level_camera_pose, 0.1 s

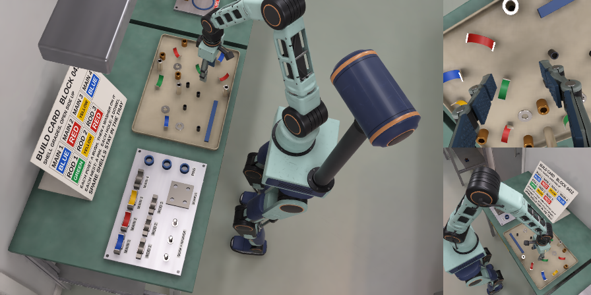R 102 1542 1038, 0 100 -1, -41 -1 -91, 67. Base. Camera 1641, 9 90 42, 100 -10 0
R525885510500600499459499409067 B500500500

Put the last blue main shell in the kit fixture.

R531885521500600500457500410067
